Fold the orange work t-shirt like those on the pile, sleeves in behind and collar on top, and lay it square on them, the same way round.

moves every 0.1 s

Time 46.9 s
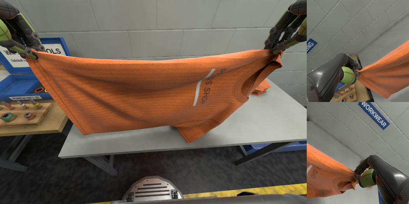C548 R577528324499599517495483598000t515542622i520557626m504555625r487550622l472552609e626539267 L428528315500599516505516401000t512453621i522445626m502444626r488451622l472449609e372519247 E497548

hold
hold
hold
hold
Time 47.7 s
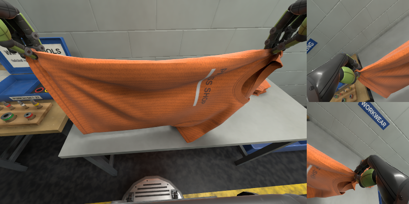C548 R577528324499599517495483598000t515542622i520557626m504555625r487550622l472552609e626539268 L428528315500599517505517401000t512453621i522445626m502444626r488451622l472449609e371519247 E497548

hold
hold
hold
hold
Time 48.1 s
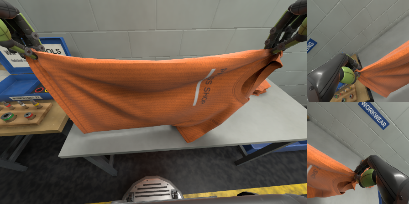C548 R577528324499599517495483598000t515542622i520557626m504555625r487550622l472552609e626539267 L428528315500599517505517401000t512453621i522445626m502444626r488451622l472449609e371519247 E497548

hold
hold
hold
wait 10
R500505499 L499504497
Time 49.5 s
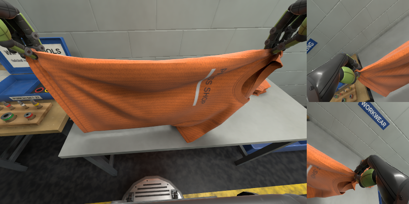C548 R577528324499599517495483598000t515542622i520557626m504555625r487550622l472552609e626539267 L428528315500599517505517401000t512453621i522445626m502444626r488451622l472449609e371519247 E497548

R501510499499500500500 L499510496499500500500
R502512499 L499512496499499500500
R501512500499499500500 L499512496499499500500
R501513499 L499512497
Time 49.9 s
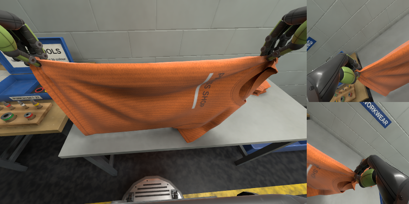C548 R578533324499599516495484599000t515542622i520557626m504555625r487550622l472552609e627541264 L428533314499599515506515401000t512453621i522445626m502444626r488451622l472449609e370522247 E497548

R501513499499500500500 L499513499499500500500
R501513499499500500500 L499513499499500500500
R501514500 L500513500499499500500
R500514503499500500500 L500514503
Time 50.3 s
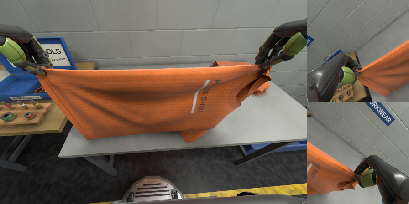C548 R578539323499599515494485599000t515542622i520557626m504555625r487550622l472552609e629544260 L428539314499599514506514401000t512453621i522445626m502444626r488451622l472449609e369525246 E497548

R500514506 L500515506
R499514511 L499515512
R499515516 L498515517
R498516522 L497516522
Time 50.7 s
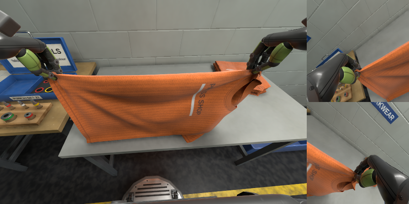C548 R578546328499599514494486599000t515542622i520557626m504555625r487550622l472552609e629545259 L428546319499599514507514401000t512453621i522445626m502444626r488451622l472449609e369527248 E497548

R498516527 L497517526e502499508
R498517528 L497517528
R498517528 L497517528
R498519526 L497519527500500500500
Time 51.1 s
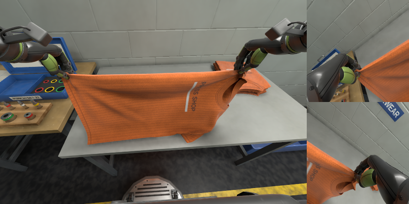C548 R577554340499599513494487599000t515542622i520557626m504555625r487550622l472552609e628547264 L427554330499599513507513401000t512453621i522445626m502444626r488451622l472449609e370527253 E497548

R499521525500500499500 L497521525
R500522525 L498522525500500500500
R499522525499500500500 L498522525499500500500
R498523526 L499523525
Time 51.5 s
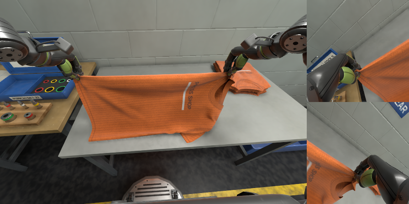C548 R577564351499599512494488599000t515542622i520557626m504555625r487550622l472552609e626550270 L426563341499599512507512401000t512453621i522445626m502444626r488451622l472449609e372527259 E497548

R498523526e494505513 L499523525e506501516
R497522526500500500500 L498522525500500500500e507499516
R497521525499500500500 L497521526499500500500
R497523525 L497523527
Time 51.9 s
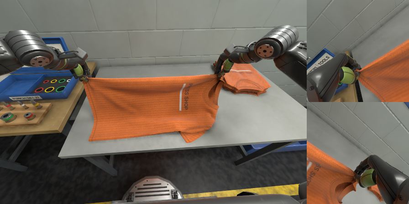C548 R576574363499599510494490599000t515542622i520557626m504555625r487549622l472552609e622553276 L425574353499600510507510401000t512453621i522445626m502444626r488451622l472449609e375528267 E497548

R498523526499500499500 L498524527499500500500
R498523526 L498524525
R498523525499501500500m501489495l501499500 L497524524499500499500
R499523523499501500500 L497524523499500499500
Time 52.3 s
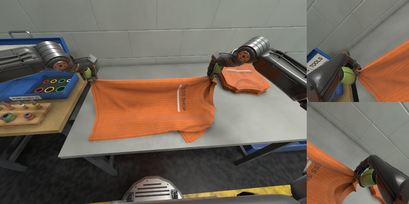C548 R575585374499600508494492599000t516542622i520558626m504555625r487549622l472552609e617557283 L424585364500600508506508401000t512453621i522445626m502444626r488451622l472449609e379530275 E497548

R498522523499500500500 L498523523499500500500e513505520
R497522523499500500500 L499521523499500500500e514505520
R498521522499500500500 L498519523499500500500e514506519
R499521521499500500500 L497519521499500500500
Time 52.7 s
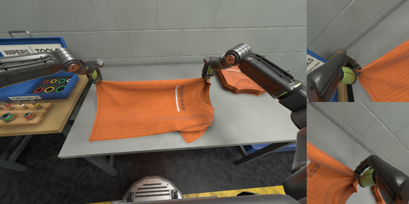C548 R574595384499600505494495600000t516542622i520558626m505555625r487549622l473551609e611560290 L424595374500600505506505400000t512453621i522445626m502444626r488451622l472449609e385533283 E497548

R499519521499500499500 L497519519499500500500
R499518520499500499500 L498517519
R498517518i500477490 L499515519500500500500
R499516516499500500500 L499514517499500500500
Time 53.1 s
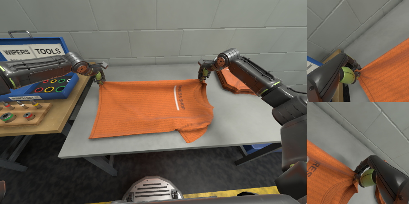C548 R574604393500600503493497600000t516542622i520558626m505555625r487549622l473551609e604563296 L423603383500600503506503400000t512453621i522445626m502444626r488451622l472449609e391537290 E497548

R499514516 L499514515
R499512515t504532483m499489495 L498513514
R499512513500501500500 L498512513500500500500
R499511512499501500500 L498511512499500500500
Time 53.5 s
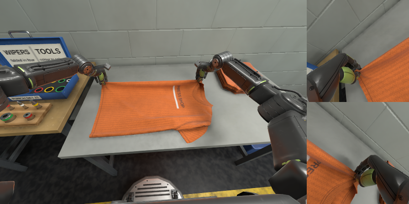C548 R573609399500600502493498600000t516543622i519558626m504555625r487549622l473551609e597565301 L422608389500600502506502400000t512453621i522445626m502444626r488451622l472449609e396542295 E497548

R499510511t505532482i501475489m502488494r500499500l500499500 L499511512
R499509510 L499511511
R499509509500500499500 L499510510500500500500
R499508508r500499500 L499508509
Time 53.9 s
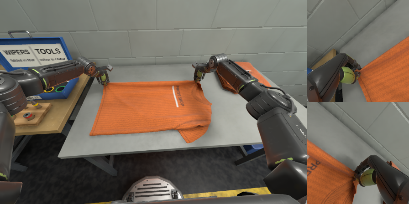C548 R573615405500600501494499600000t516543623i519558626m505554626r487549622l473550609e590566305 L422614395500600500506500400000t512453621i522445626m502444626r488451622l472449609e401547299 E497548

R499507509500500500500i500475489 L500507509500500500500
R499507508500500500500 L500507509
R498506507 L500507508
R499503504 L499503504500499500500
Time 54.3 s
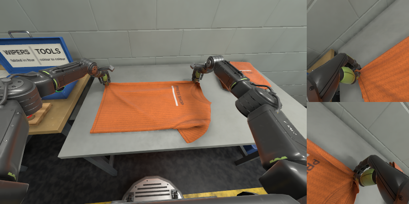C548 R573619409500600500494500600000t518543623i523558627m506554626r487548622l473550609e583566309 L422618399500600500506500400000t512453621i522445626m502444626r488451622l472449609e407551302 E497548

hold
hold
L500498498
hold
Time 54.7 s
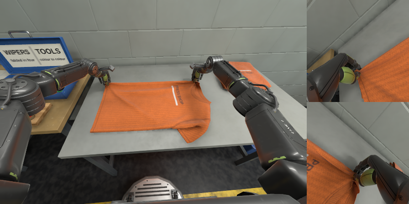C548 R573619410500600500494500600000t518543623i523558627m506554626r487548622l473550609e582566309 L422618400500600500507500400000t512453621i522445626m502444626r488451622l472449609e407552303 E497548

hold
R499499497
hold
hold
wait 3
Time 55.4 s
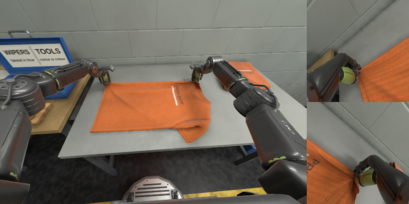C548 R572619409500600500494500600000t518543623i523558627m506554626r487548622l473550609e582566309 L422618400500600500507500400000t512453621i522445626m502444626r488451622l472449609e407552303 E497548

R500500500 L500502500500501500500
R500502502499500500500 L499505501
R499503503 L499507501
R499503502 L500506500
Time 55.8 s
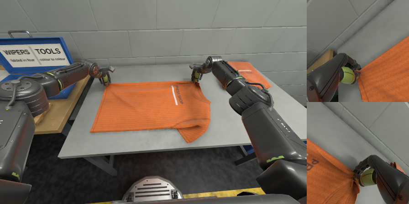C548 R572620411500600499494501600000t518543623i523558627m506554626r487548622l473550609e578566311 L422621401500600500506500400000t512453621i522445626m502444626r488451622l472449609e409554303 E497548

hold
R500499498 L500499499500500501500
hold
L500499498
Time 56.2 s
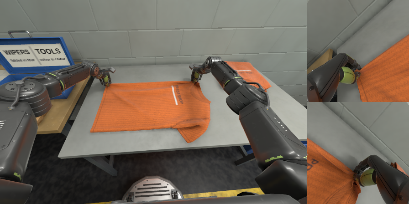C548 R573621411500600499494501600000t518543623i523558627m506554626r487548622l473550609e576565312 L422621401500600500506500400000t512453621i522445626m502444626r488451622l472449609e410554304 E497548

hold
hold
Lt508472484m503512494
Rt500519490i497486493m499496497r499507501l498507501 Lt506484492i498511495m502504497r499493501l498494501
Rt498494500i498505499m498512500r499516501l498520502 Lt504510501i499492499m501489499r499483501l498485502
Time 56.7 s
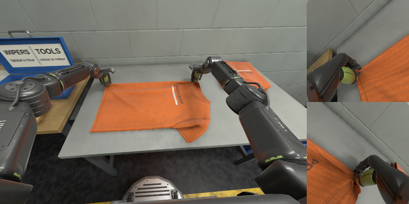C548 R572621411500600499494501600000t517543623i521558626m505555625r487551622l472554610e576565312 L422622401500600500506500400000t512453621i522444626m503443626r487448622l471446610e409554304 E497548

Rt497475502i499515499m499519500r499525501l500527500 Lt503529504i499481500m501483500r499474500l499474500
Rt498470502i500519499m500517500r500525500 Lt503533503i499480499m502485499r501481499l501478499
Ri500517500m500515500r501515499 Li499483500m501486500
Rt500490500i500508500m500508500r501507499l501505499 Lt500510500i500493500r501494499l502494499
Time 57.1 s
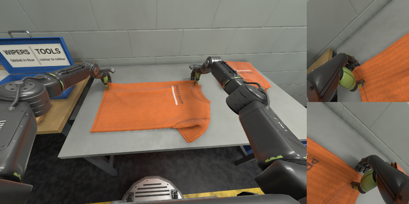C548 R573621411500600499494501600046t515515624i521577625m504575625r487577622l472578609e576565311 L422622401500600499506500400046t515484624i521423625m504425625r488426622l472422609e409554304 E497548

Rt500499500r501502499 Lt500501500
Rm500501500 Lm500499500
Rl500501500
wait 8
R499498497 L501498498
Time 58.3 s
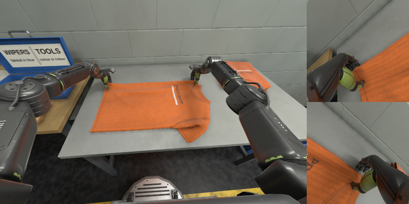C548 R573621411500600499494501600047t515516624i521578625m504578625r488578622l473580609e576565311 L422622401500600500506500400047t515484624i521422625m504422625r488422621l473420609e409554304 E497548

hold
hold
hold
R499492497t500494500i500506500m500506500r500506500l500506500 L500492498t500506500i500494500m500494500r500494500l500494500
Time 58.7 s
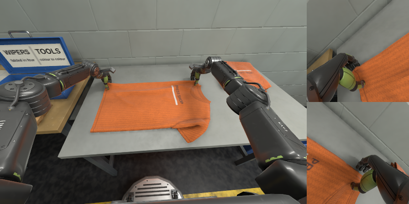C548 R572621411500600499494501600048t515516624i521578625m504578625r488578622l472580609e576565311 L422621401500600499506499400047t515484624i521422625m504422625r488422621l473420609e409554303 E497548

R500485497t500491500i500508500m500509500r500509500 L500485498t500510500i500490500m500490500r500489500l500490500e500491500
R500481497l501505500 L500481498500500499500e500489500
R500482497m500504500 L500481498t500506500
R500483498501500500500 L500483498l500499500
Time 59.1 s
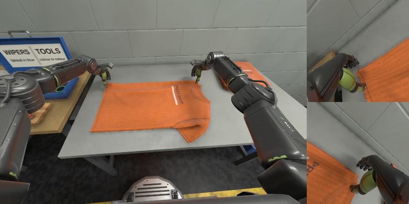C548 R572614411500600500494500600064t515507624i521586625m504587625r487587622l473587609e579563311 L422614401500600500506499400066t515494624i521412625m504412625r488411621l473410609e408550303 E497548

R500485497l500501500 L501485498
R500487493e510495498 L501487494
R500489488e518496493 L501488488
R500489478l499501500 L501489479
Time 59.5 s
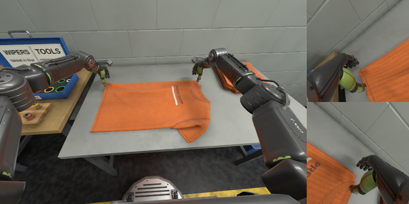C548 R572609407500600500494500600065t515507624i521586625m504587625r487587622l473588609e585562308 L422609397500600499506499400067t515495624i521412625m504412625r488411621l473410609e405546301 E497548

R499490469 L502490470
R500491462 L503490462
R499492457 L503491457
R500494456 L503494455e474487475
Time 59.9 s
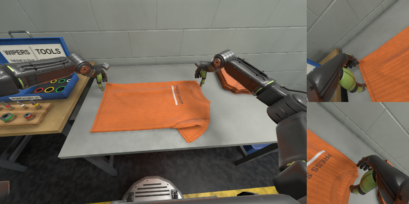C548 R572606394500600501494499600065t515507624i521586625m504587625r487587622l472589609e602563298 L423606384500600500506500400067t515495624i521412625m504412625r488411621l473410609e392539292 E497548

R500497457 L503497456e477489475
R500499461 L503499460500500500500
R501501464 L502502464
R501503467500500500500 L501504467
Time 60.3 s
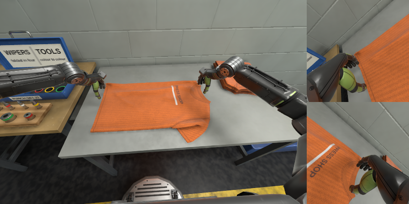C548 R572606375500600501494499600065t515507624i521586625m504587625r487587622l472589609e614563287 L424606365500600501506501400067t515495624i521412625m504412625r488411621l473410609e382536282 E497548

R500505468 L501505470
R500506471 L502505472500500500500
R501505474 L502506475
R501506477500500500500 L502507477e493501489
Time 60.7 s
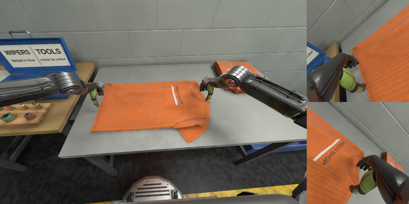C548 R573608364501600501494499600065t515507624i521586625m504587625r487587622l472589609e620563278 L425609354500600501506501400067t515495624i521412625m504412625r488411621l473410609e377538275 E497548

R501506480e509496486 L501507479500500500500
R501507482 L501506482
R501505485 L500506484
R500506486500500500500 L501506486
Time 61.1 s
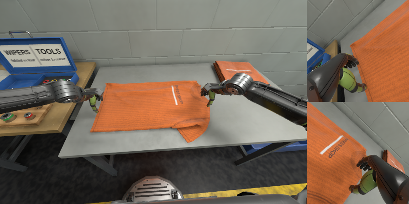C548 R573611357501600502494499600065t515507624i521586625m504587625r487587622l472589609e623562273 L425611347500600501506501400067t515495624i521412625m504412625r488411621l473410609e374539271 E497548

R500505488 L501505488501500500500
R500503492 L501502492
hold
R500499499
